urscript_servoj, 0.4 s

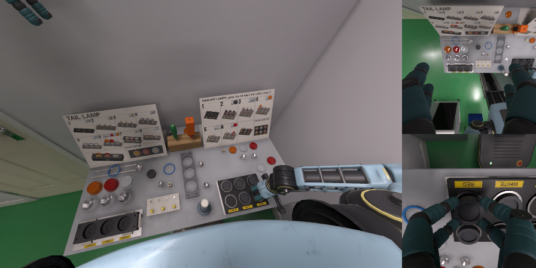R joints 47 87 -106 134 -141 54 155, 212 -307 57, 0 0 -100, -1 100 0, 28, tips 19 -22 131, 19 23 130, -19 22 131, -19 -22 131. L joints 148 24 -135 48 -43 115 -76, 490 284 646, 0 0 -100, 0 -100 0, 112, tips 19 66 131, 19 -66 131, -19 -66 131, -19 66 131. Torso joints 873. Base. Head -10 54. Camera 125 -14 714, 58 -11 -81, -18 -98 0
servoj([0.8146, 1.5135, -1.8525, 2.3352, -2.4641, 0.9364, 2.7007]) # right
rq_move(190) # right
set_thumb([0.019, -0.022, 0.131]) # right
set_index([0.019, 0.023, 0.130]) # right
set_middle([-0.019, 0.022, 0.131]) # right
set_ring([-0.019, -0.022, 0.131]) # right
servoj([2.5851, 0.4172, -2.3521, 0.8384, -0.7498, 2.0085, -1.3348]) # left
rq_move(0) # left
set_thumb([0.019, 0.066, 0.131]) # left
set_index([0.019, -0.066, 0.131]) # left
set_middle([-0.019, -0.066, 0.131]) # left
set_ring([-0.019, 0.066, 0.131]) # left
set_torso([0.873])
set_base([0.000, 0.000, 0.0000])
set_head([-0.1827, 0.9419])

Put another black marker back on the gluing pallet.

servoj([0.7987, 1.4778, -1.8589, 2.2902, -2.4805, 0.9146, 2.7138]) # right
rq_move(224) # right
set_thumb([0.019, -0.019, 0.130]) # right
set_index([0.019, 0.019, 0.129]) # right
set_middle([-0.019, 0.017, 0.129]) # right
set_ring([-0.019, -0.018, 0.129]) # right
set_base([0.000, 0.000, 0.0002])
